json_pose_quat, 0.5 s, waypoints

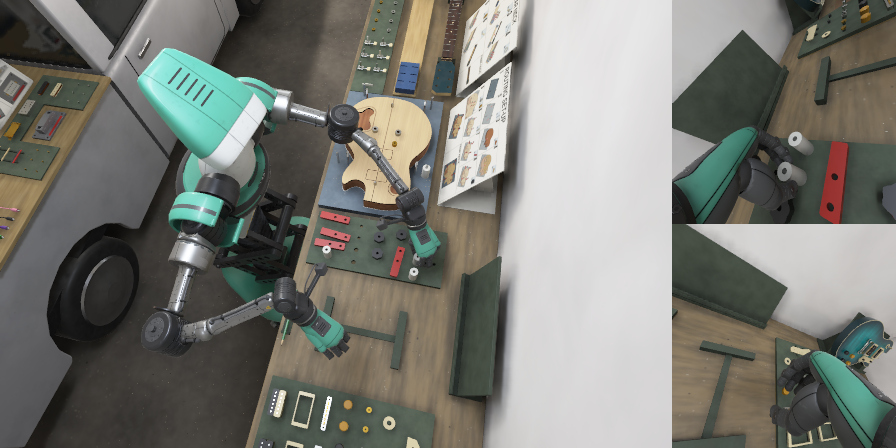R 453 -416 207, 0 1 -100, 91 -42 -1, 28, tips 15 25 124, 21 68 125, 4 69 125, -12 69 122, -27 71 109. L 638 -101 45, 0 0 -100, -64 77 0, 22, tips 15 -27 125, 24 -63 126, 7 -64 125, -10 -40 66, -21 -39 59. Base. Camera 590 -599 1303, -17 40 -90, 97 22 -8
{"right": {"position": [0.453, -0.416, 0.207], "rotation": [0.003, -0.843, -0.538, 0.000], "gripper": 0.028, "thumb": [0.015, 0.025, 0.124], "index": [0.021, 0.068, 0.125], "middle": [0.004, 0.069, 0.125], "ring": [-0.012, 0.069, 0.122], "little": [-0.027, 0.071, 0.109]}, "left": {"position": [0.638, -0.101, 0.045], "rotation": [0.001, 0.342, -0.940, 0.000], "gripper": 0.022, "thumb": [0.015, -0.027, 0.125], "index": [0.024, -0.063, 0.126], "middle": [0.007, -0.064, 0.125], "ring": [-0.010, -0.040, 0.066], "little": [-0.021, -0.039, 0.059]}, "base": [0.000, 0.000, 0.000]}

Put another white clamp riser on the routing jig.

{"right": {"thumb": [0.015, 0.025, 0.125], "ring": [-0.012, 0.070, 0.122], "little": [-0.028, 0.072, 0.109]}, "left": {"gripper": 0.004, "thumb": [0.016, -0.040, 0.122], "index": [0.023, -0.057, 0.124], "middle": [0.006, -0.058, 0.123], "ring": [-0.009, -0.040, 0.060], "little": [-0.020, -0.039, 0.055]}}
